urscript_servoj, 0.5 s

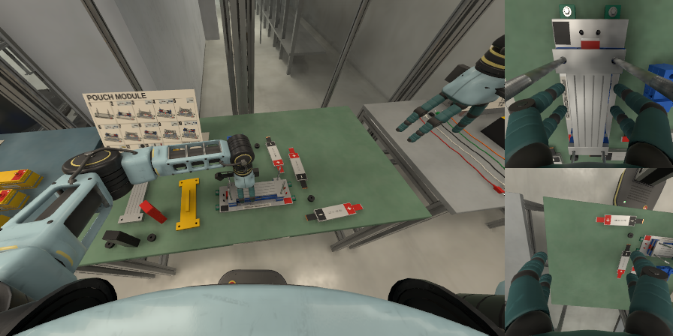R joints 90 73 -65 90 -90 115 92, 449 -440 340, 0 0 -100, -25 97 0, 112, tips 19 -66 131, 19 66 131, -19 66 131, -19 -66 131. L joints 69 23 -90 96 -110 82 82, 425 22 60, 0 -4 -100, 99 13 0, 67, tips 19 42 131, 19 -41 131, -19 -41 131, -19 41 131. Torso joints 780. Base. Head 0 54. Camera 127 -2 620, 58 0 -81, 0 -100 0
servoj([1.5790, 1.2746, -1.1351, 1.5671, -1.5733, 2.0117, 1.6117]) # right
rq_move(0) # right
set_thumb([0.019, -0.066, 0.131]) # right
set_index([0.019, 0.066, 0.131]) # right
set_middle([-0.019, 0.066, 0.131]) # right
set_ring([-0.019, -0.066, 0.131]) # right
servoj([1.1992, 0.3990, -1.5713, 1.6806, -1.9201, 1.4234, 1.4281]) # left
rq_move(103) # left
set_thumb([0.019, 0.042, 0.131]) # left
set_index([0.019, -0.041, 0.131]) # left
set_middle([-0.019, -0.041, 0.131]) # left
set_ring([-0.019, 0.041, 0.131]) # left
set_torso([0.780])
set_base([0.000, 0.000, 0.0000])
set_head([0.0016, 0.9499])

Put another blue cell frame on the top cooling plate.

servoj([1.2579, 0.4176, -1.5207, 1.7367, -1.8577, 1.4978, 1.4445]) # left
rq_move(98) # left
set_index([0.019, -0.043, 0.131]) # left
set_middle([-0.019, -0.043, 0.131]) # left
set_ring([-0.019, 0.042, 0.131]) # left
